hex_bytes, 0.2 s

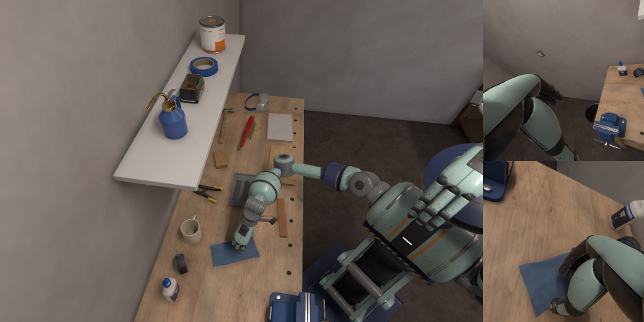R 27 1073 468, 12 96 25, -58 28 -76, 40, tips 15 19 124, 21 75 126, 4 74 125, -12 75 121. L 378 451 280, 0 100 0, 81 0 59, 96, tips 15 12 123, 21 -106 124, 4 -106 125, -13 -107 122. Camera 1144, 0 76 64, 100 0 0

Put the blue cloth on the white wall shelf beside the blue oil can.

7E47FF7DA76686596E949800800800800800800800800800800800800800800800800800800000800800800800800800800800800800800800
